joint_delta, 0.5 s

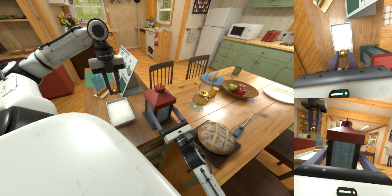R joints 29 4 -66 81 -13 12 -138, 439 259 110, 33 93 17, 94 -33 0, 112. L joints 121 97 -97 119 99 -112 96, 298 455 196, 0 0 -100, 95 -32 0, 30. Torso joints 403. Base. Head 45 41. Camera 130 59 500, 53 53 -66, 70 -71 0

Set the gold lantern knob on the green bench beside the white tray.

R499499501499500501499493 L430620519526440532395470 B500500500 E500500
